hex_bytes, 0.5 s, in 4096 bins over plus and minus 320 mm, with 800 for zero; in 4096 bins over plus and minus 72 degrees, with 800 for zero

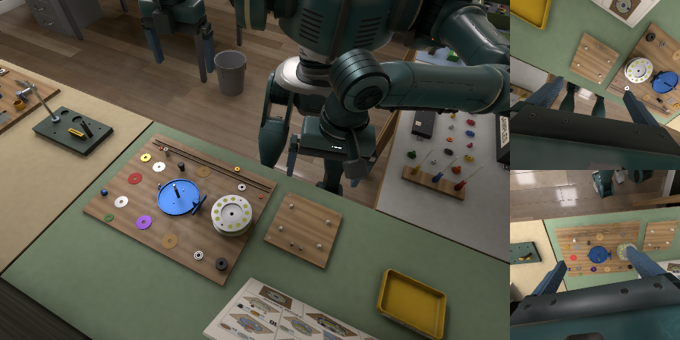R -143 351 535, 3 100 -4, 95 -4 -31, 110. L 137 430 300, 0 100 0, -98 0 19, 110. Base. Camera 681, 2 81 58, 100 -2 0

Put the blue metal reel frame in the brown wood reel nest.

77C6ED86D7567E4967000800800800800800800000800800800
